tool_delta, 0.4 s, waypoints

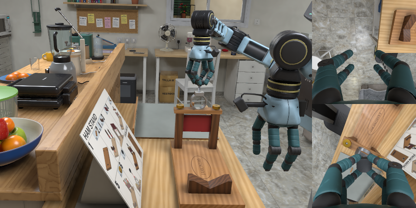R 173 268 1082, 2 100 -5, -87 0 -50, 11, tips 19 -13 130, 19 15 130, -19 13 130, -19 -12 130. L 248 292 549, 0 100 0, -2 0 100, 46, tips 19 31 131, 19 -31 131, -19 -31 131, -19 31 131. Base. Camera 573, 1 32 95, 100 -3 0

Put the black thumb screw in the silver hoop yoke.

R500500503500500500489t498510496i502484493m502486494r502513495 L500500500500500500499t500500500i500500500m500500500 B500500500
